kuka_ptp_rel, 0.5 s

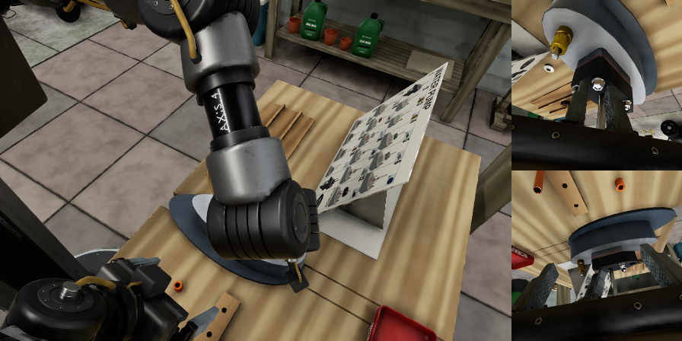R joints 61 22 -59 117 -82 -23 96, 466 -7 992, 17 56 -81, -96 29 0, 110. L joints 100 -9 -138 66 -78 34 -87, 543 161 950, -23 41 -88, -88 -48 0, 22. Torso joints 793. Base. Camera 602 -128 1468, -18 61 -77, 94 34 5

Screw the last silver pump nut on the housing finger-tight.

R: PTP_REL {A1 0.00, A2 -0.02, A3 0.00, A4 -0.12, A5 0.03, A6 0.02, A7 -0.10}
L: PTP_REL {A1 -1.86, A2 -0.31, A3 -4.40, A4 -9.10, A5 0.12, A6 12.74, A7 11.09}
